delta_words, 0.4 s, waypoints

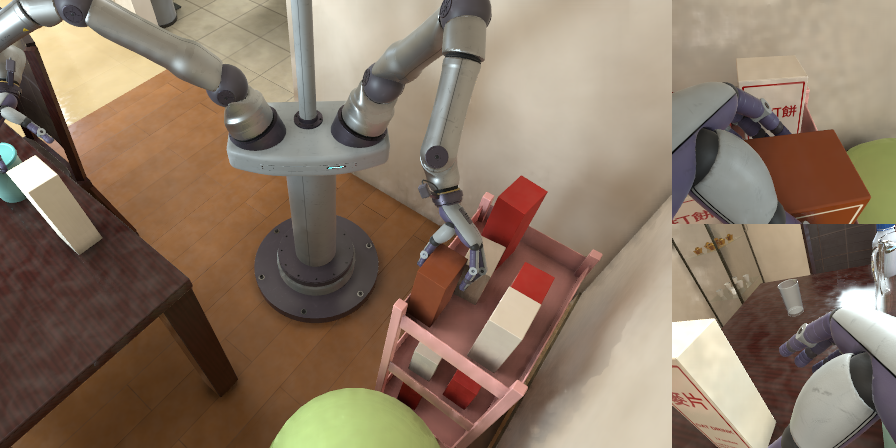R -759 803 815, 61 62 -49, -63 0 -78, 105, tips 17 -9 136, 28 112 138, 5 112 138, -17 113 134. L 239 867 513, -33 80 -51, -84 1 55, 84, tips 16 3 137, 27 -98 138, 5 -98 138, -16 -99 134. Camera 1758, 0 80 60, 100 0 0

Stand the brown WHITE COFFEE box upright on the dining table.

R right 0 tipaway 0 open 1t500500500i500500500m500500500r500500500 L left 4 away 8 tipaway 1 cw 4 close 8t500499500i500508500m500508500r500508500
